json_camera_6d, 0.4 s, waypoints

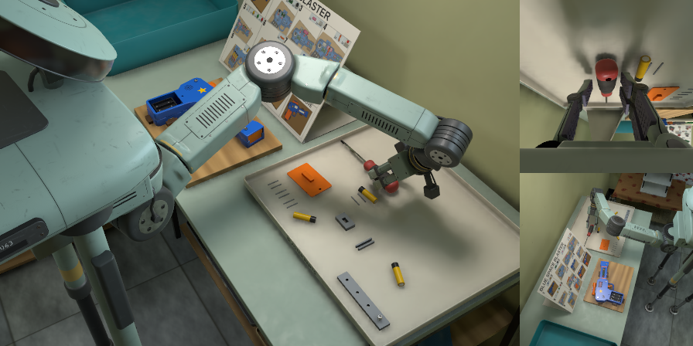R 282 2 1348, -26 23 94, -87 37 -33, 46. Base. Camera 1004, -3 -71 -71
{"arm": {"position": [0.282, 0.002, 1.348], "rotation": [0.423, 0.900, -0.106, -0.868, 0.369, -0.334], "gripper": 0.046}, "base": [0.000, 0.000, 0.000]}

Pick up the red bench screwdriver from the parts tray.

{"arm": {"position": [0.282, 0.009, 1.353], "rotation": [0.423, 0.900, -0.107, -0.868, 0.368, -0.333], "gripper": 0.046}, "base": [0.000, 0.000, 0.000]}
